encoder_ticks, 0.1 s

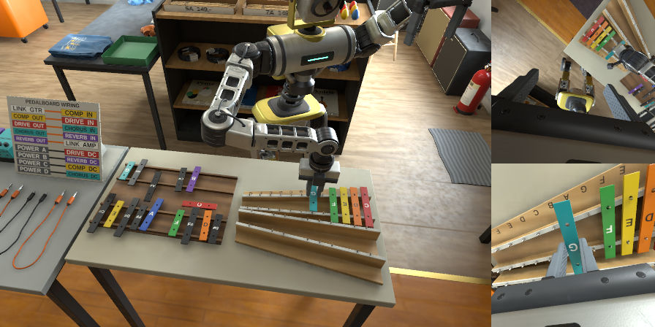R joints 80 38 -92 107 -100 85 -82, 410 -128 92, 0 0 -100, 47 88 -1, 21. L joints 147 21 -106 67 -42 115 -130, 385 122 537, 0 0 -100, 0 -100 0, 110. Torso joints 441. Base. Camera 944 -542 852, -67 24 -70, 34 94 0
2960,2480,1002,3267,912,3015,1110,21,3716,2282,847,2813,1566,3359,573,110,441,0,0,2048

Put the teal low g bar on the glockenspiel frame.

2947,2413,998,3195,901,3003,1104,0,3716,2281,847,2813,1566,3359,574,110,441,0,0,2048
